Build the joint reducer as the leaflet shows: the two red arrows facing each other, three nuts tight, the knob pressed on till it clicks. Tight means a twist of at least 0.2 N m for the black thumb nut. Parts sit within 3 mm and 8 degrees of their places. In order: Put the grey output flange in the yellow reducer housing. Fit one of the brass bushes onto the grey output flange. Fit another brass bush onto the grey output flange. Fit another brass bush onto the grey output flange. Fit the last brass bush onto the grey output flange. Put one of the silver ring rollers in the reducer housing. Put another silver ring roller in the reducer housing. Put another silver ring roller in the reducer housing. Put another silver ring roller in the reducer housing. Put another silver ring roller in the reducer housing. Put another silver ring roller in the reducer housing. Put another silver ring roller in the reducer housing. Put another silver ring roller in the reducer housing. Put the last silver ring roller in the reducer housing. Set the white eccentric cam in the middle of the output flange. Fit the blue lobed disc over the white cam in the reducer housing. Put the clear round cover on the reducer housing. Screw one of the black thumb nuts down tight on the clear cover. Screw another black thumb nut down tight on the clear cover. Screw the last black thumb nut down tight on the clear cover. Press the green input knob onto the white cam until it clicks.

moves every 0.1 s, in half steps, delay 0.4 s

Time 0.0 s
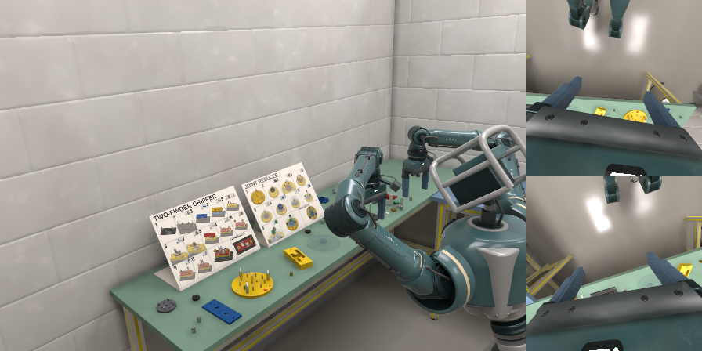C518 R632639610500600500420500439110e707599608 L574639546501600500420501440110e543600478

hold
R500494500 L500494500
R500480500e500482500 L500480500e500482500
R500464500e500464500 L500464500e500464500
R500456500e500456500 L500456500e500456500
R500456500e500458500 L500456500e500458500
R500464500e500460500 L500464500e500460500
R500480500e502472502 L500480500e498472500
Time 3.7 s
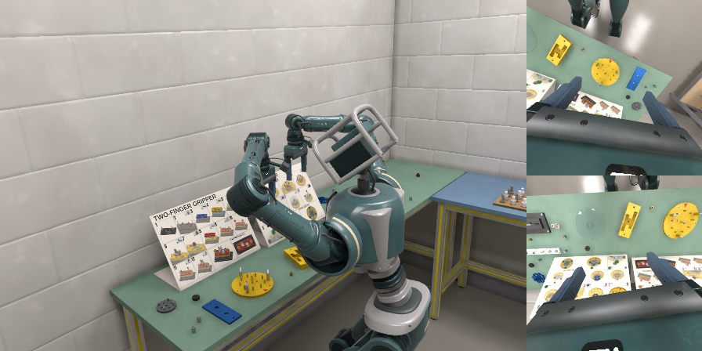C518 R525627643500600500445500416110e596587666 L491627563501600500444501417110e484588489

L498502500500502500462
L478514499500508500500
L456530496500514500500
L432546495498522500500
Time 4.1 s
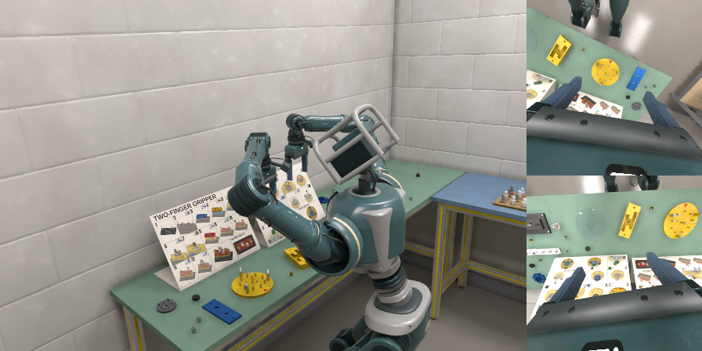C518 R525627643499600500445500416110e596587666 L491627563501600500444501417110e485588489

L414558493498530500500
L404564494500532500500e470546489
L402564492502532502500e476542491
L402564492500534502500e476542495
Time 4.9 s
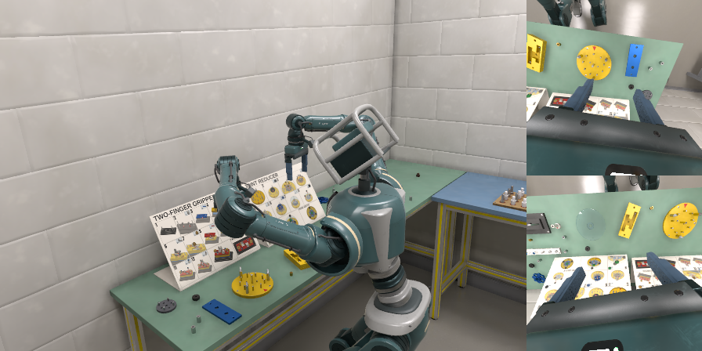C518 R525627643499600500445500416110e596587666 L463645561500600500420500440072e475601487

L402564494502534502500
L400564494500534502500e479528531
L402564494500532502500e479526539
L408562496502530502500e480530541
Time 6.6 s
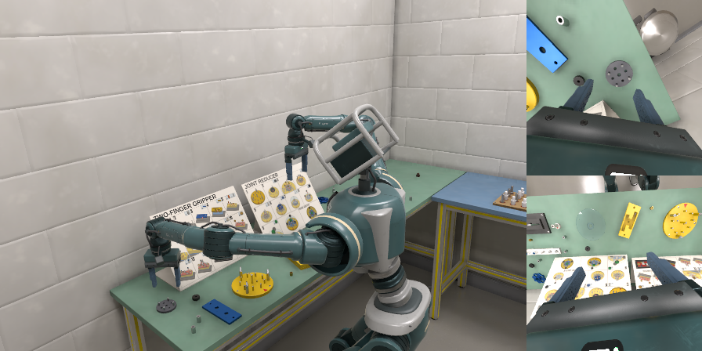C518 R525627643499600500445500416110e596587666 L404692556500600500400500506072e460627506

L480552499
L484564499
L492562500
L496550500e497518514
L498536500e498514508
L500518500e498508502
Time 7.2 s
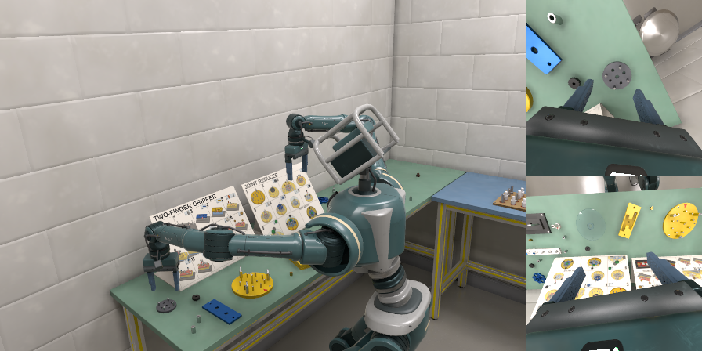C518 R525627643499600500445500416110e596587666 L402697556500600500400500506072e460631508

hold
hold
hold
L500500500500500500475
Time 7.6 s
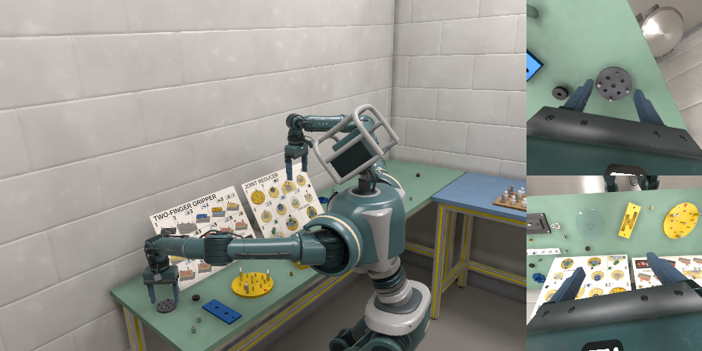C518 R525627643499600500445500416110e596587666 L401709556500600500400500506072e459636511

hold
hold
hold
hold
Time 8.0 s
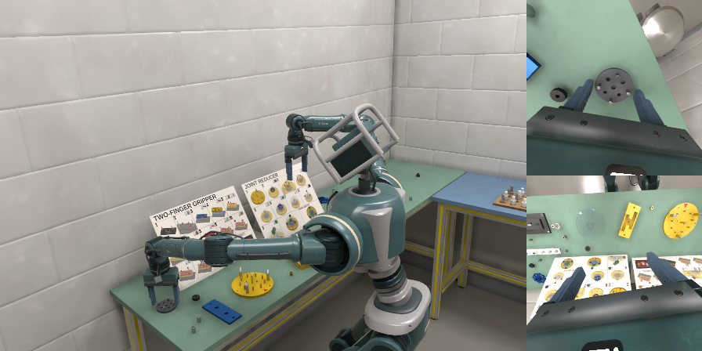C518 R525627643500600500445500416110e596587666 L401709556500600500400500506072e459636511

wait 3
R512524512500506500460 L500482500
R525552525500512500460 L500460500
R538578539500518500460 L500438502
R546596544500522500460e553550534 L502426502
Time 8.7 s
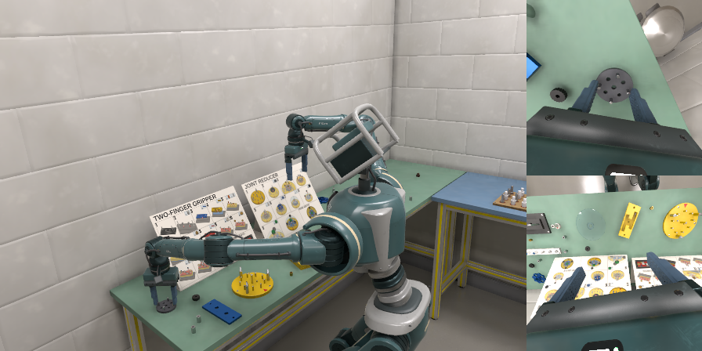C518 R525627643499600500445500416110e596587666 L401709556500600500400500506057e459636511

R550606548500522500460e556568540 L510422502498502500500
R552604548500524500460e556580540 L522428505498504500500
R554604550500526500460e557586534 L538446511500504498500
R556602554500526500460e563592526 L553464516500506498500
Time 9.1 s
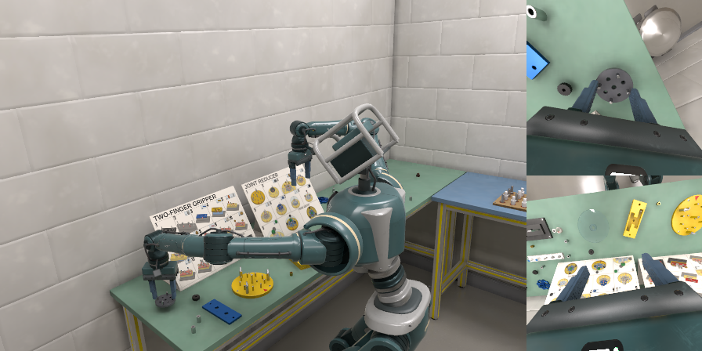C518 R530637648500600500438500422089e602593671 L401701556500600501400500506057e459633509

R560592560500528500464e569600515 L563480520500508500500
R569582567500532498500e576598501 L571488521500510500500
R575568575500536498500 L579494523500510500500e509482474
R581554579502540500500 L585498527500510498500e509482480
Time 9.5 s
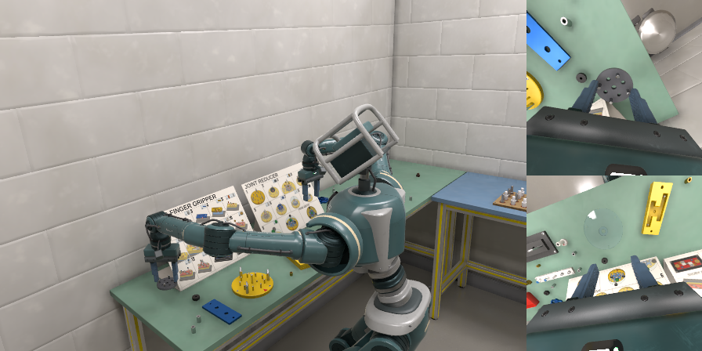C518 R541661660499600500424500435053e614610679 L406686557500600500400500508057e461625506

R585540585502542500500 L589498529500512498500e507488484
R588526589500542498500 L589500529500512500500e506490490
R590514593500542498500 L589500529500510500500e504490496
R590504593502544498500 L589500527500512498500e502490502
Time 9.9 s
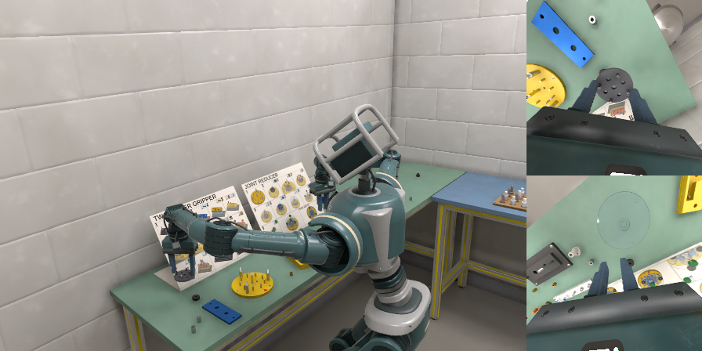C518 R556680675500600500411499455018e631631680 L421683562499600500401499515057e463621499

R590498593502544498500e529518475 L589500527500512498500e502488508
R590498593502544498500e521502481 L587500529500512500500e501488514
R590498595502544498500 L583502527500510500500e499490520
R588496595502544500500 L577506525500510498500e499490522
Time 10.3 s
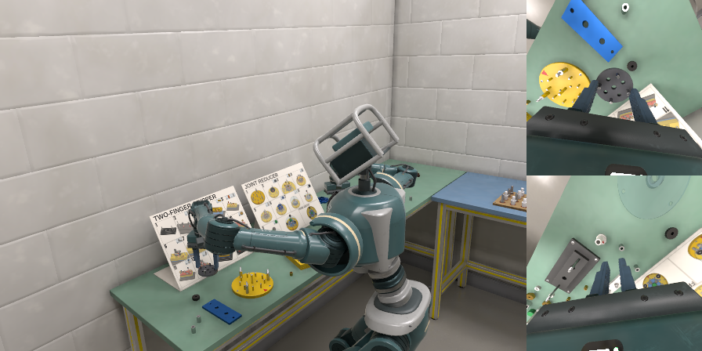C518 R575686695499600499401499486017e646647672 L441683568499600500403499523057e464618497

R583500587500540500500 L567510521500508498500e499492524
R575504579502536500500 L561516520500508500500e497496526
R565514570502532498500 L551526516500506500500e495502522
R552524558502526498500 L537534513502504498500e495508520
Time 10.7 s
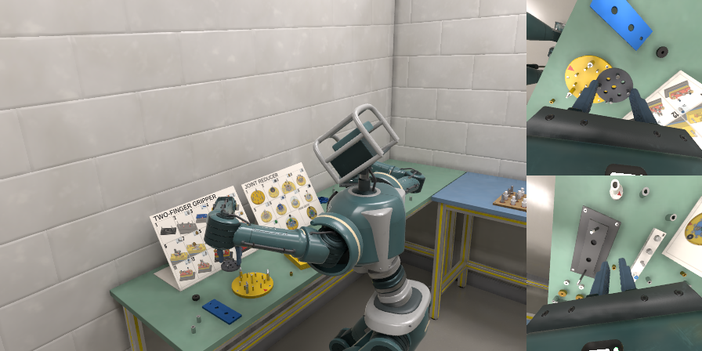C518 R595687715500600500402500521017e651650667 L461683574499600500405499532057e464615500

R534528539502516500500 L520532505500504498500
R515528521502508500500 L508524502500502500500
R502516510 L502512500
hold
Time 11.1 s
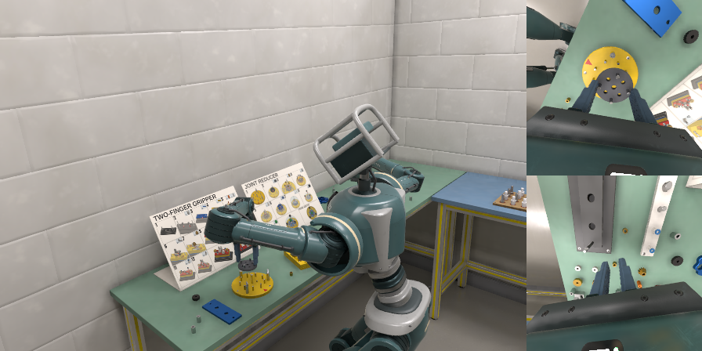C518 R613689732500600499412500548017e650649668 L474687579499600500407499537057e464615506

L500500500
hold
hold
hold
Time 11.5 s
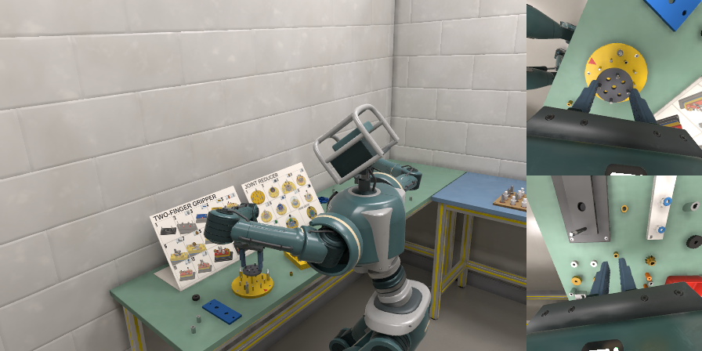C518 R617695738500600499417501555017e648647670 L477693580500600500408500539057e463616508

hold
R502516504 L496512508500502500500
R504532508 L493524514
R504546508 L492526512
R504548506 L498520504
R504544502 L500524500
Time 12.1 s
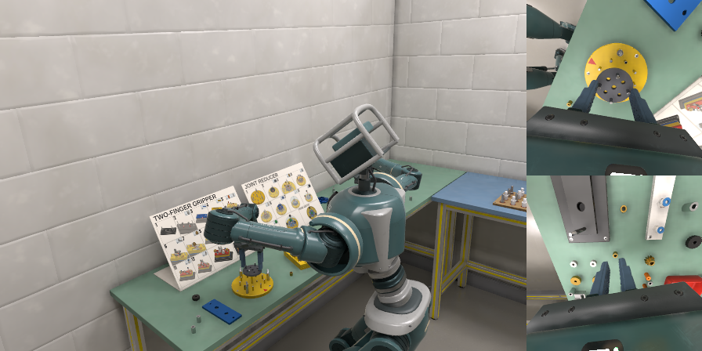C518 R617695738500600500416500555017e648647670 L477693580500600500408500539057e463616508

R500534502 L500532500
R500526500 L500534500
R500520500 L500532500e498508510
R500512500 L500524500
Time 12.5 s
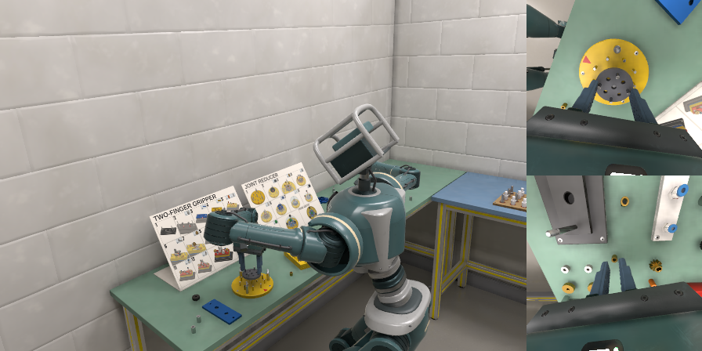C518 R618705740500600500416500555017e648646670 L476698582500600500408500539057e462619511

L500514500
L500508502
hold
hold
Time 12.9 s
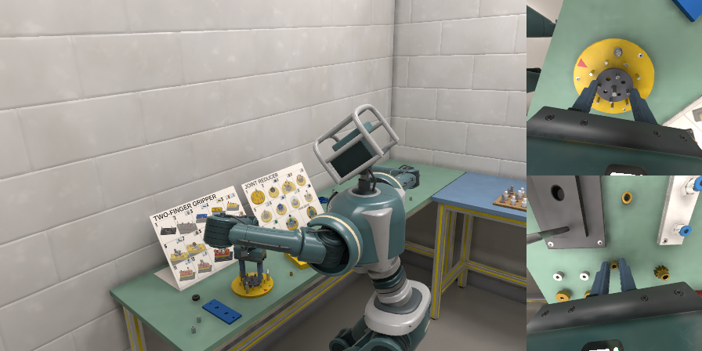C518 R618710740500600500416500555017e647646671 L476706582500600500408500540057e461622513

R500500500500500500482 L500508502500500500510
L500508502500500500505
hold
L500500500
hold
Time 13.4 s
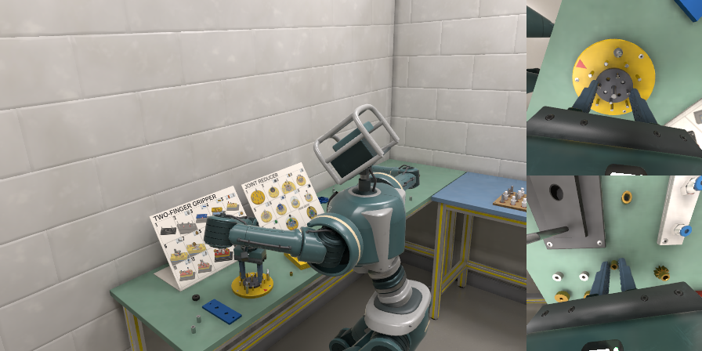C518 R618710740500600500416500555017e647646671 L476706581500600500408500539057e461622513

hold
hold
R500474500 L500488500
R498444500 L500476500
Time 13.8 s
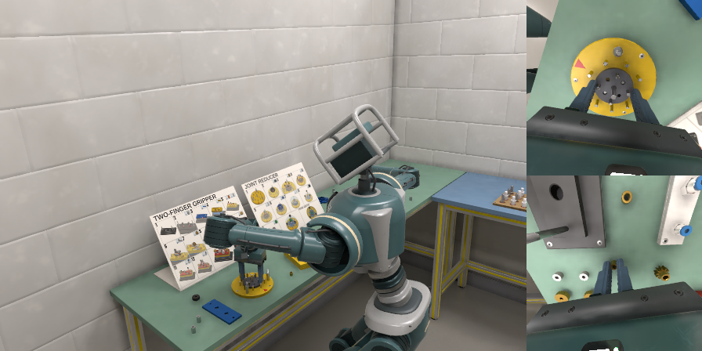C518 R618710740500600500416500555011e647646671 L476707582500600500408500539062e461623514

R496418498 L500464498
R490406494 L502456500
R469420477 L502446502
R446446460 L506444504
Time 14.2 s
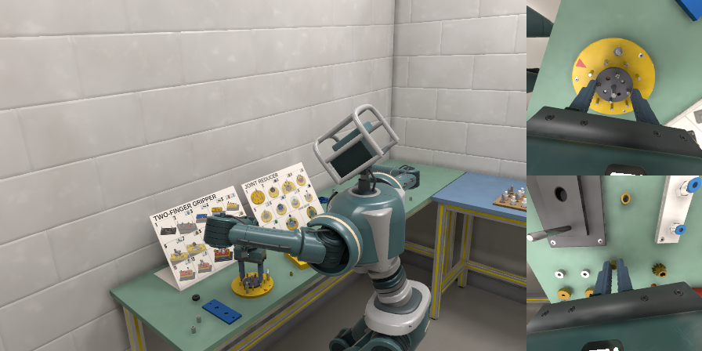C518 R618706740500600500416500555011e648646670 L476705582500600500408500539062e461622513

R430470449 L516454511e508472506
R420486441498498500500 L527468519
R411496433 L533478525
R403500428500498502500 L535484527
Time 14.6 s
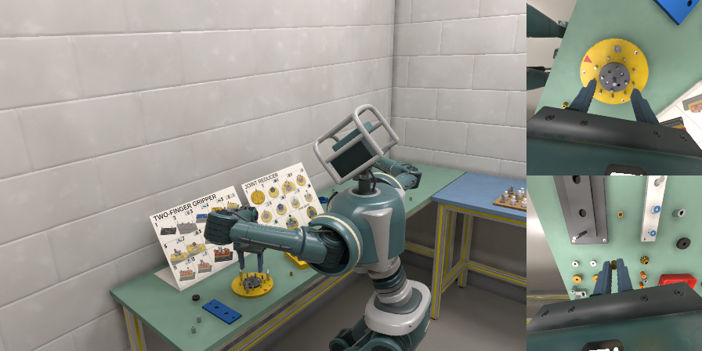C518 R613688736500600500416500555011e648646670 L476695582500600500408500539062e462619511

R399500426 L537488527
R399500426498498502500 L541492530
R401502426 L545496534
R401502424 L549498536e512486550
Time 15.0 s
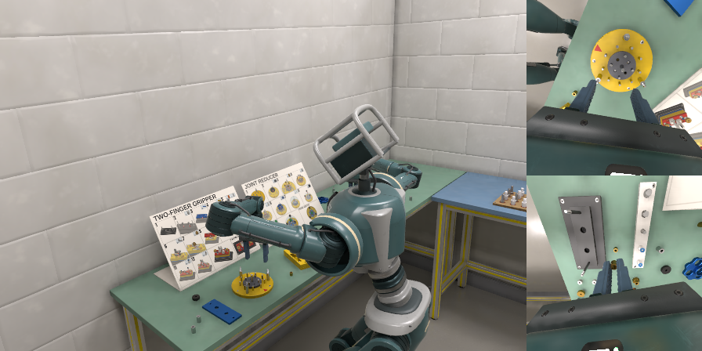C518 R595685722501600500416500554011e648645670 L483688586500600500408500539062e464614515

R401500424 L551500536
R401500426500498502500 L554500538
R399502426e425458531 L554502538502500500500
R399500426498498502500e415452529 L550500538
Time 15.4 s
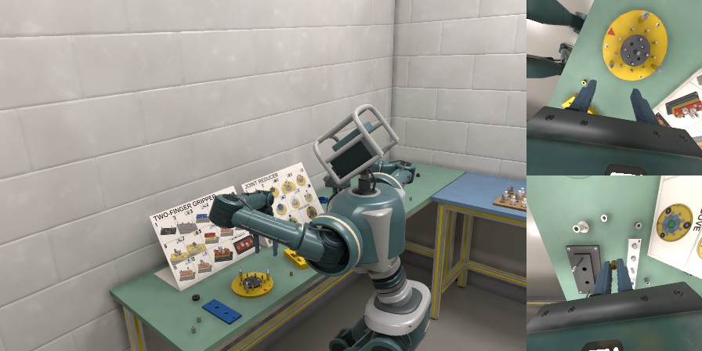C518 R574685705501600500415500553011e643641674 L492686593500600499408500539062e465612524

R401498426e409454524 L543500532
R401502426498498500500 L539500527
R399500426 L533500523
R399500426500498502500 L525500519
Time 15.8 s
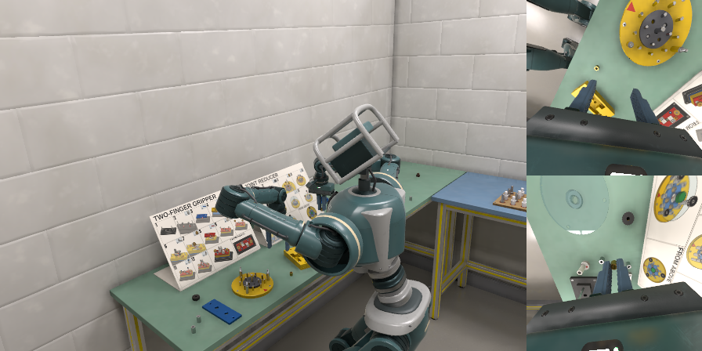C518 R552685689500600501415500552011e629634681 L504686602500600500408500539062e469610537

R401500426e390470494 L519500513
R401500428e385474484 L512500510
R399502428500498502500e385482476
R401502428e389490468 L502500502
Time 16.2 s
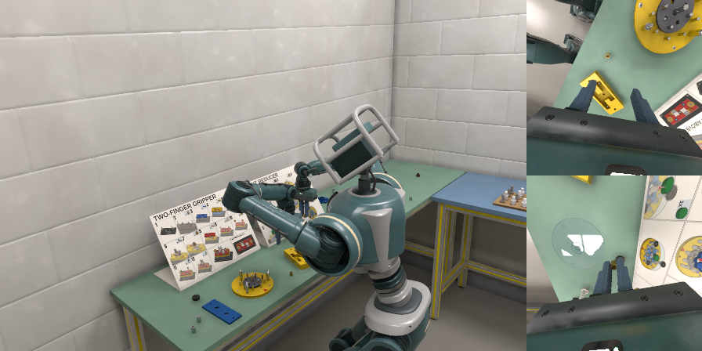C518 R530685672501600500414501551011e607625685 L512686608500600500408500539062e473610546

R411500435e403492464
R426500445
R444500460500498502500
R465500473
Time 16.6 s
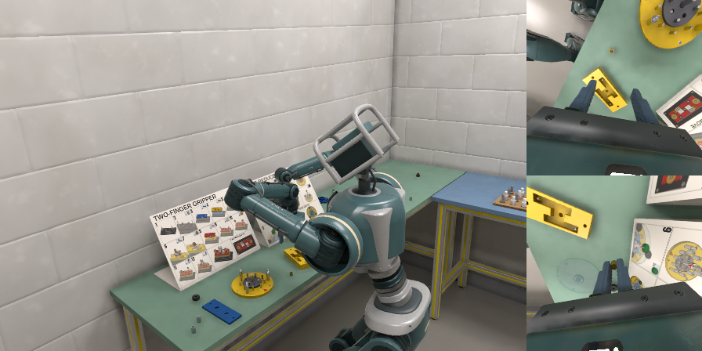C518 R509685655500600500413500549011e582619682 L515686609500600500408500539062e474609549

R482500489
hold
R500500500
hold
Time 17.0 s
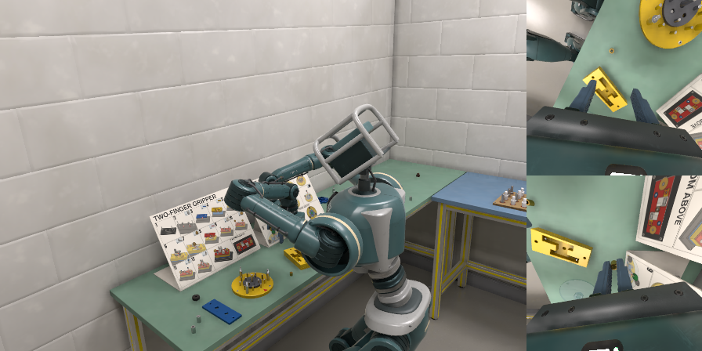C518 R494685644500600501413500549011e564619674 L515686609500600500408500539062e474610549

hold
hold
B499499504
B497495516
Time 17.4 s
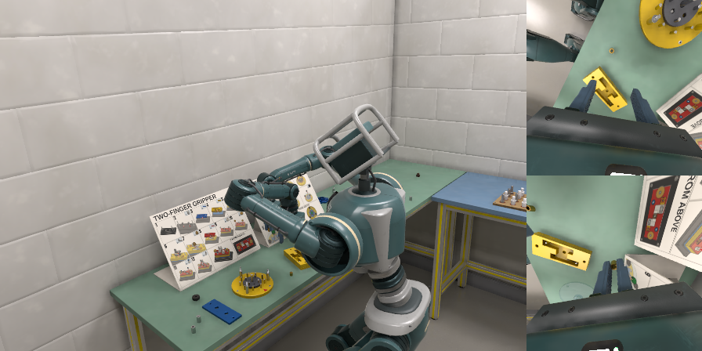C518 R493685643500600500413500549011e562619673 L515686610500600500408500539062e474610549

B494489533
B491483548
B490480559
B489479564
B489479564
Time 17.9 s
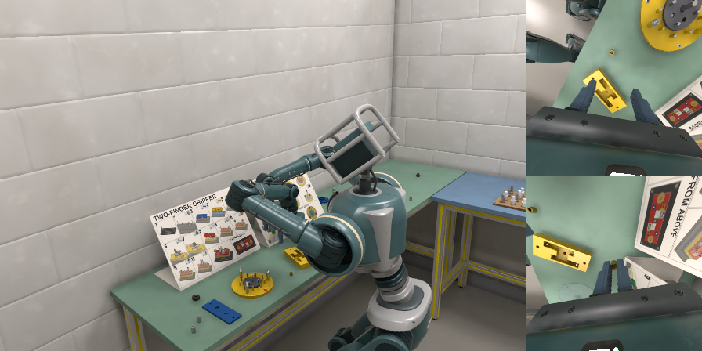C518 R492685641500600500411500546011e560619673 L514686608500600500407500536062e475610547

B490481558
L500500500 B492484548
B495489533
B498495516
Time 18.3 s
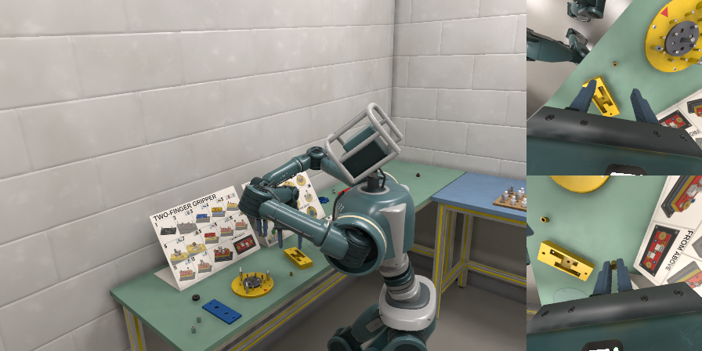C518 R486685628500600500404500529011e548619673 L514686600500600500402500519062e486610534

hold
hold
hold
hold
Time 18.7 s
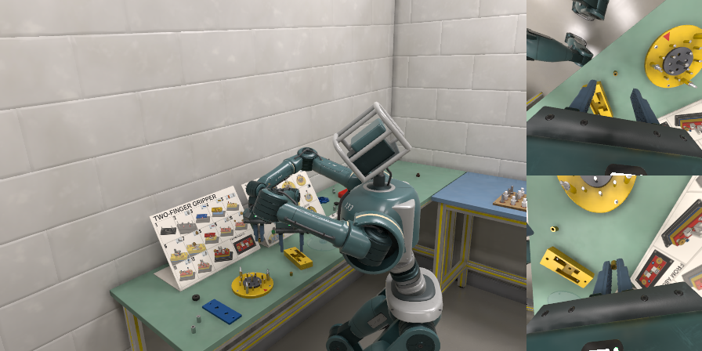C518 R483685619500600500401499516011e538619671 L515686595500600500400500506062e497610525

R497500478 L510500496
R494500452 L524500489
R491500428 L533500483
R487502414 L541500480
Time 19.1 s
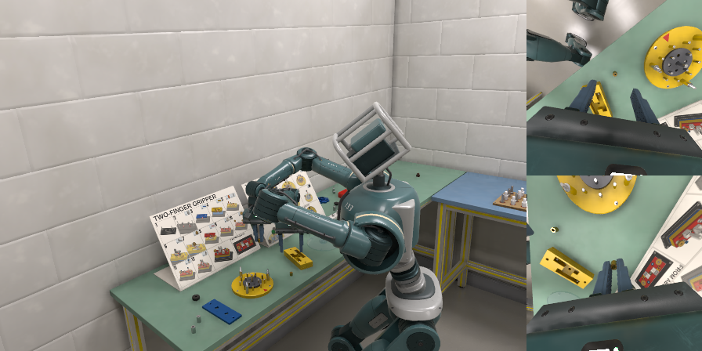C518 R483685619500600500401499516011e537619671 L515686595500600500400500506062e497610524

R487506414 L545500480
R489512418 L543500480
R491522430 L537500485e508486504
R492532446 L532500487
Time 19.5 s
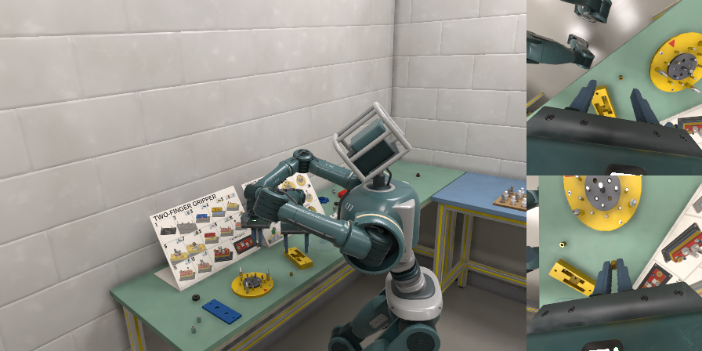C518 R482685607500600500401500516011e533619664 L520686592500600500400500506062e498609524

R495532468 L522500489
R497528484 L514500493
R500516496 L508500498
R500504500
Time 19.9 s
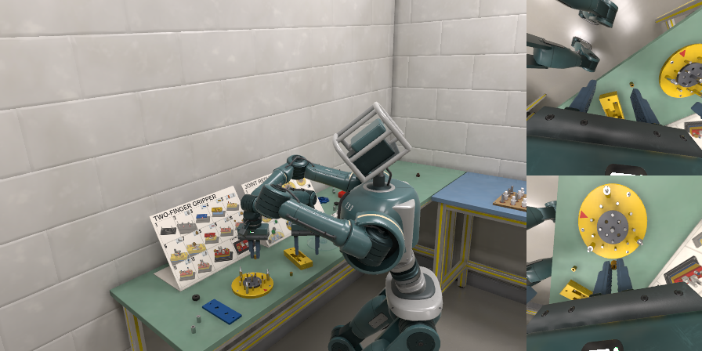C518 R480689590500600500401500516011e525621651 L529686588500600500400500506062e499606524

R500500500
hold
hold
hold
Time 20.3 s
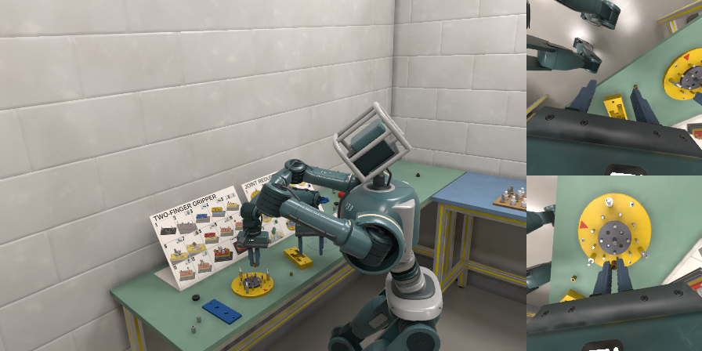C518 R479694587500600500401500516011e523624647 L532686587500600500400500506062e499605524

hold
R498518496e498500492
R496534492e494512488
R496536494e494520492
R498532498e496518496
R500526500
R500520500 L500500500
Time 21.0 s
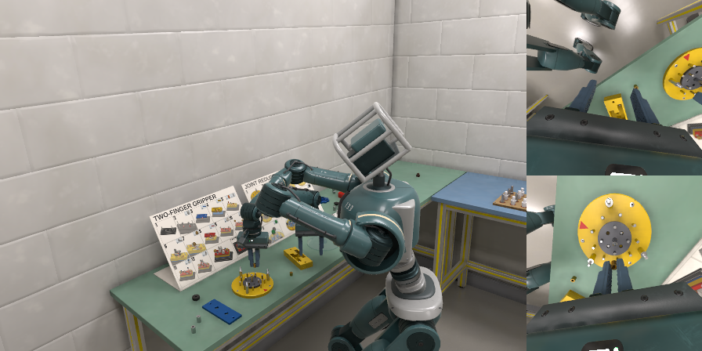C518 R479696587500600500401500516011e523624646 L532686587500600500400500506062e499605524

R500518500
R500514500
R500508500
hold
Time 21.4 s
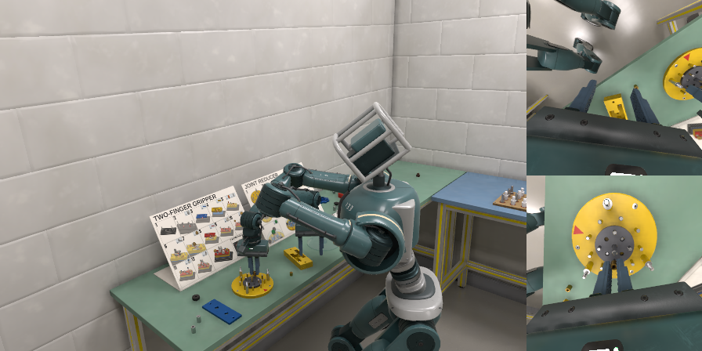C518 R478703586500600500401500516011e522628645 L532686587500600500400500506062e499605524

hold
R502502500500500500510
R502502500500500500507
hold
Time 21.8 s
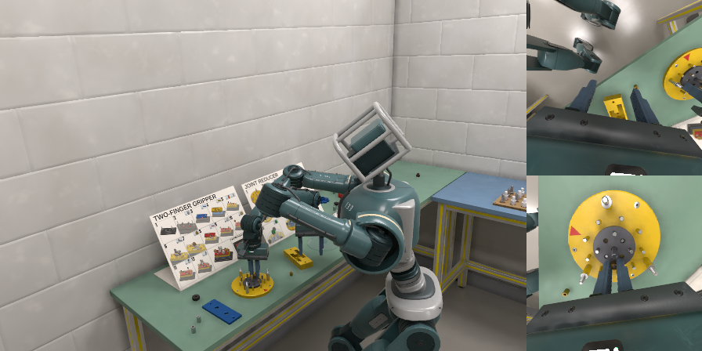C518 R478706586500600500401500516011e521629644 L532686587500600500400500506062e499605524

hold
hold
hold
R498470500
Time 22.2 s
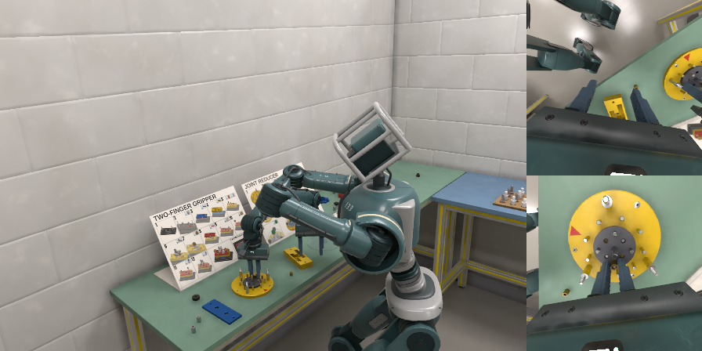C518 R478706586500600500401499516018e521629644 L532686587500600500400500506062e499605524

R500440502500502500500
R511424516500512500500
R523426531502522498500
R536444553504536498500
R549470570504550498500
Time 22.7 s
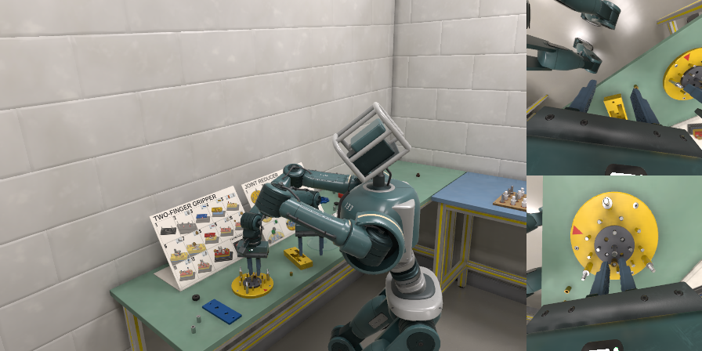C518 R478701586500600500401500516018e522628645 L532686587500600500400500506062e499605524

R559488586504560496500e549466574
R568496595506568496500
R574498601506572494500
R578500605506574492500
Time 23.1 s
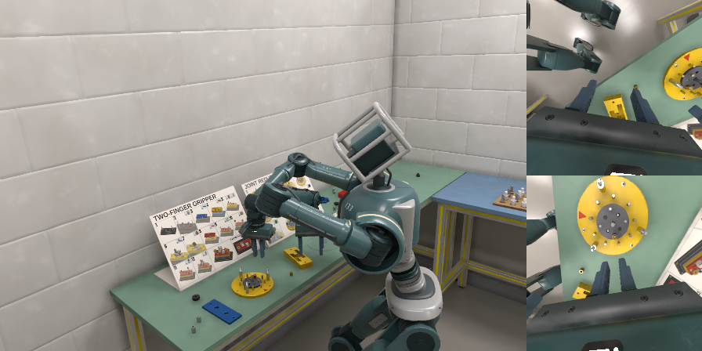C518 R485688595500600502407500537018e526619652 L532686587500600500400500506062e499605524

R578502605506576492500
R576502603504576492500e595498576
R576500603502574492500e603506570
R578500603502574492500e613524570
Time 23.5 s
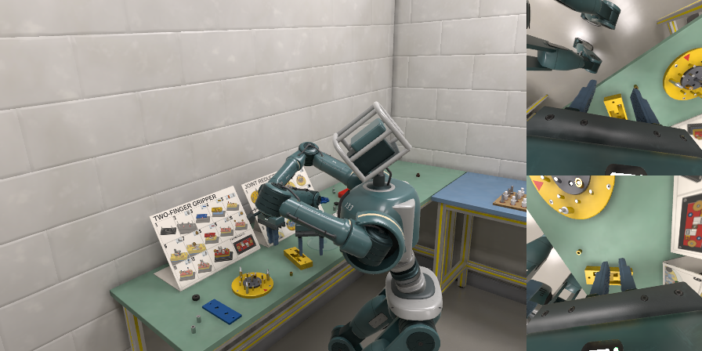C518 R499686616505600504438500578018e539613670 L532686587500600500400500506062e499605524

R576502601502574490500e619550567
R576502601500576490500e624564555
R574502601500576492500e630576541
R574502601500574492500e631578525
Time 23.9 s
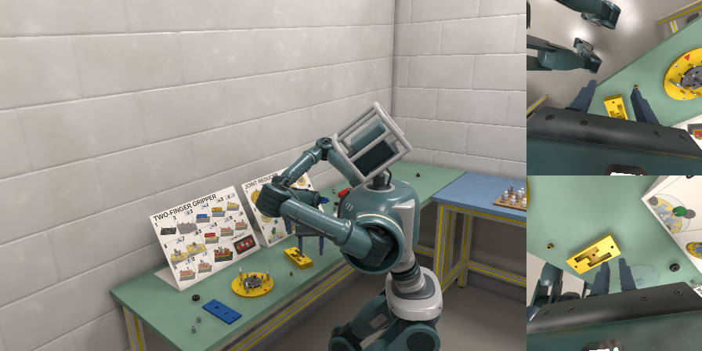C518 R516686640512599500491501600018e560613687 L532686587500600500400500506062e499605524

R574502603498574492500
R572502603496574492500
R572502603496574492500
R572502603496576494500 L498500500
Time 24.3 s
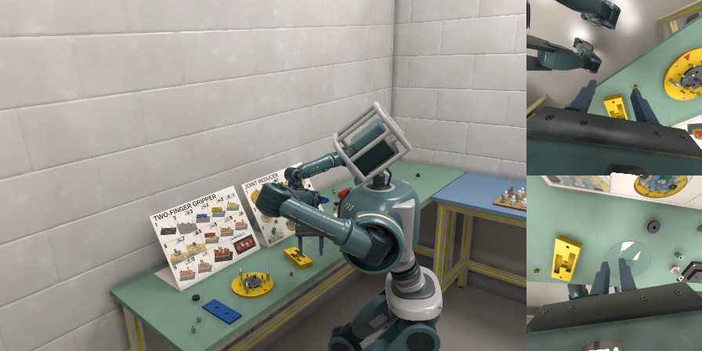C518 R532686662515598491547501588018e588626700 L532686587500600500400500506062e499605524

R570502603496576496500 L492500504
R570502603494574494500e565528471 L484500509
R570502605494574496500e557502474 L474502513
R568500609496576498500e549480478 L467504517
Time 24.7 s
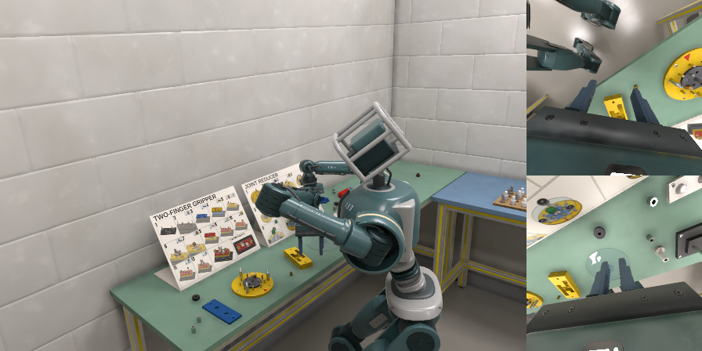C518 R548686685511597479587501549018e614643699 L532686587500600500400500506062e499605524

R559498616496574498500e528484487 L463504519
R543500618496572500500 L463506519
R513502620496564500500 L463512519
R485502619498552500500 L465516517
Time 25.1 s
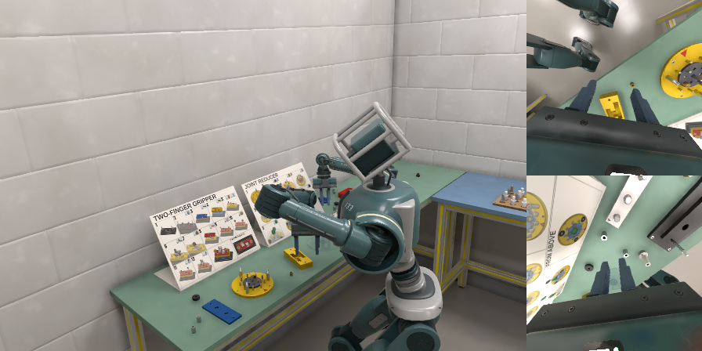C518 R563686708497596471600501494018e630649693 L528687590500600500400500505062e499606524

R448504602500532500500 L471520515
R425508581502516500500 L476522513
R426520561 L482522509
R442534544 L490522504500500500500
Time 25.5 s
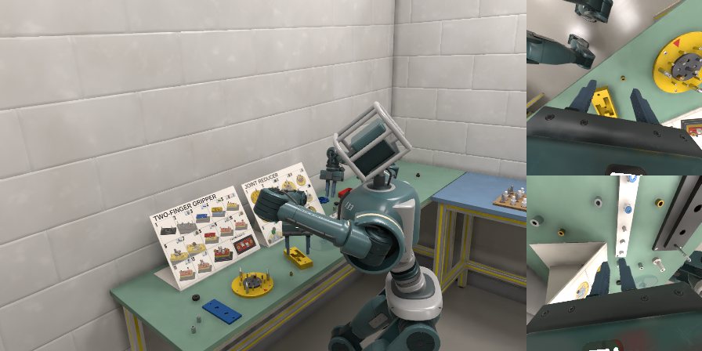C518 R569686733482594471584500446018e631646693 L520689594500600500400500506062e498609525

R465540525 L496518504
R482538513 L498512502
R496524506 L500506500
hold
